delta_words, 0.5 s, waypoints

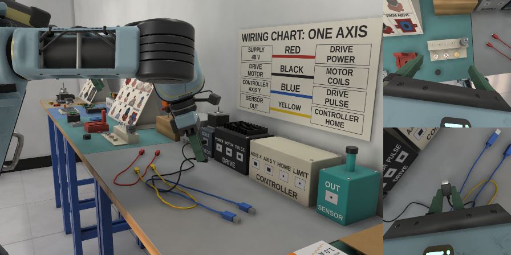R 21 269 879, 31 95 -3, -8 0 -100, 21. L -358 137 1365, 41 91 8, 18 0 -98, 110. Base. Camera 350, 0 22 98, 100 0 0

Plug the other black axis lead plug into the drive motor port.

R right 25 down 6 away 92 ccw 25 tipleft 1 close 21 L right 0 B500500500
